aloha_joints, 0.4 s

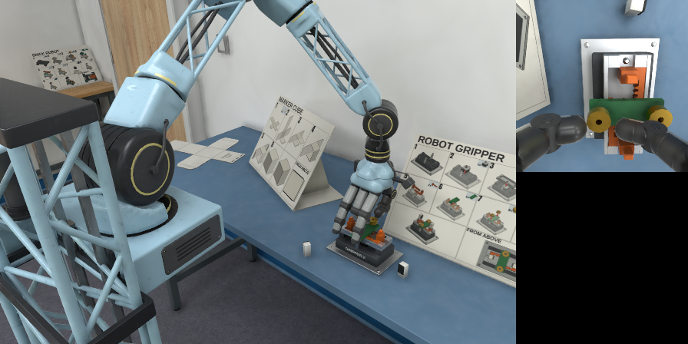R joints -9 49 -41 114 52 39 126, 603 -230 95, -3 0 -100, -98 19 3, 27, tips 0 -27 158, 30 104 171, 0 23 161, -30 106 171. Torso joints 579. Base. Camera -289 -628 717, 67 60 -44, 64 -77 -6
[-0.160, 0.863, -0.713, 1.983, 0.900, 0.679, 2.191, 0.18, 0.000, -0.027, 0.158, 0.030, 0.104, 0.171, 0.000, 0.023, 0.161, -0.030, 0.106, 0.171, 0.579, 0.000, 0.000, 0.000]

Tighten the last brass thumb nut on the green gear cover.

[-0.037, 0.792, -0.541, 1.987, 0.695, 0.565, 1.527, 0.17, 0.000, -0.026, 0.157, 0.030, 0.124, 0.158, 0.000, 0.023, 0.160, -0.030, 0.124, 0.157, 0.579, 0.000, 0.000, 0.000]
